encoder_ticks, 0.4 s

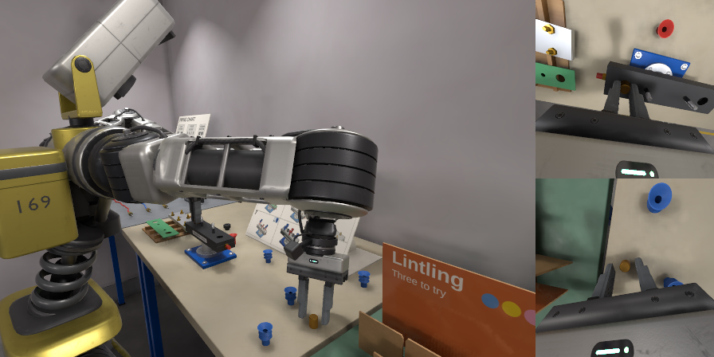R joints 99 77 -124 117 -93 81 -156, 291 -364 26, -25 -7 -97, -26 97 0, 36. L joints 109 40 -118 122 94 -69 69, 355 140 102, 0 0 -100, -16 -99 0, 17. Torso joints 408. Base. Camera -137 -681 405, 70 69 -20, 70 -71 -5
3179,2928,636,3381,986,2965,277,36,3288,2501,704,3438,3123,1259,2831,17,408,0,0,2048

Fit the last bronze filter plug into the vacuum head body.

3180,2928,637,3382,986,2966,278,0,3282,2500,702,3437,3116,1263,2832,31,408,0,0,2048
